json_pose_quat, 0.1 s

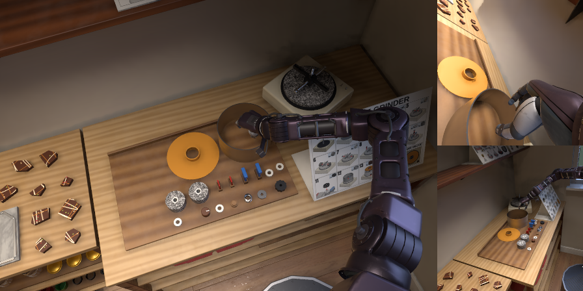R 483 -445 184, 15 -19 -97, 97 -18 19, 25, tips 12 13 105, 13 66 105, 5 37 62, -8 34 56, -18 33 50. Base. Camera 242 74 1156, 27 -39 -88, -89 -45 -7
{"arm": {"position": [0.483, -0.445, 0.184], "rotation": [0.122, 0.768, 0.629, -0.001], "gripper": 0.025, "thumb": [0.012, 0.013, 0.105], "index": [0.013, 0.066, 0.105], "middle": [0.005, 0.037, 0.062], "ring": [-0.008, 0.034, 0.056], "little": [-0.018, 0.033, 0.050]}, "base": [0.000, 0.000, 0.000]}

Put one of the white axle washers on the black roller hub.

{"arm": {"position": [0.482, -0.446, 0.183], "rotation": [0.121, 0.768, 0.629, -0.001], "gripper": 0.026, "thumb": [0.013, 0.014, 0.105], "index": [0.013, 0.066, 0.106], "middle": [0.005, 0.036, 0.062], "ring": [-0.008, 0.034, 0.055]}, "base": [-0.011, 0.053, 0.005]}
